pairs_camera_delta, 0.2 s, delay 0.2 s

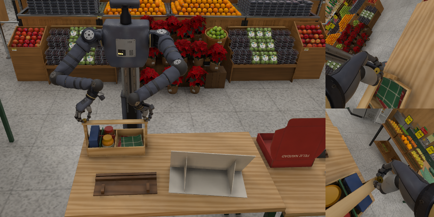R -463 66 1695, -3 83 56, -81 30 -50, 18, tips 22 35 123, 23 65 124, 5 70 126, -10 43 56, -22 42 51. L -93 67 1709, -3 83 56, -50 47 -72, 9, tips 14 -40 120, 22 -55 122, 9 -72 126, -11 -43 56, -22 -42 51. Base. Camera 1231, 2 -83 -56

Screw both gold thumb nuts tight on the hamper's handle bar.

R: position x=+1 y=-1 z=+0 rotation rx=+0.1 ry=-0.2 rz=-0.2 grip=+34 thumb thumb_x=-5 thumb_y=-24 thumb_z=+2 index index_x=+1 index_y=+20 index_z=+1 middle middle_x=+1 middle_y=+19 middle_z=-1 ring ring_x=+0 ring_y=-1 ring_z=+4 little little_x=+1 little_y=-2 little_z=+3 | L: position x=-3 y=-1 z=+0 rotation rx=+0.0 ry=-0.2 rz=+0.0 grip=+38 thumb thumb_x=+1 thumb_y=+27 thumb_z=+4 index index_x=+1 index_y=-25 index_z=+3 middle middle_x=-1 middle_y=-17 middle_z=-1 ring ring_x=+0 ring_y=+1 ring_z=+4 little little_x=+0 little_y=+1 little_z=+3 | base forward=+0 left=+0 turn_left=+0.0
